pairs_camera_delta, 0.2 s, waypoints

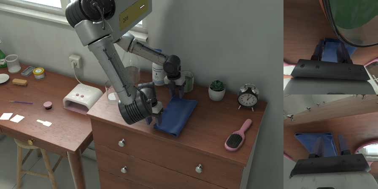R 59 126 1766, 20 82 53, -87 -10 49, 40. L 181 -4 1926, 20 82 54, 87 10 -48, 40. Base. Camera 2173, -3 -79 -62

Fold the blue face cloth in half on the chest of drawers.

R: position x=+0 y=-23 z=-20 rotation rx=+1.7 ry=-2.7 rz=+2.5 grip=+20 | L: position x=+1 y=-25 z=-19 rotation rx=+1.7 ry=-2.2 rz=+2.8 grip=+20 | base forward=+0 left=+0 turn_left=+0.0
